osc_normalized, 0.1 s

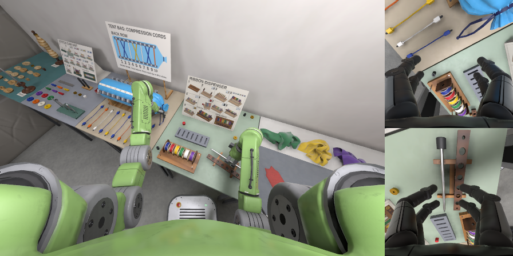R 355 -224 109, 3 6 -100, -82 57 1, 42, tips 18 -30 147, 18 28 146, -18 28 146, -18 -28 146. L 585 244 169, 7 5 -100, 60 -80 0, 110, tips 18 63 147, 18 -63 147, -18 -62 147, -18 63 147. Base. Head 0 57. Camera 103 0 821, 54 0 -84, 0 -100 0

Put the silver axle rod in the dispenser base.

[-0.006, -0.047, -0.051, -0.012, 0.011, -0.010, 0.49, 0.000, 0.000, 0.000, 0.000, 0.006, 0.006, 0.000, 0.006, 0.006, 0.000, -0.007, 0.006, 0.000, 0.000, 0.000, 0.000, 0.000, 0.000, -0.75, 0.000, 0.000, 0.000, 0.000, 0.000, 0.000, 0.000, 0.000, 0.000, 0.000, 0.000, 0.000, 0.000, 0.000, 0.000, 0.000, 0.000]
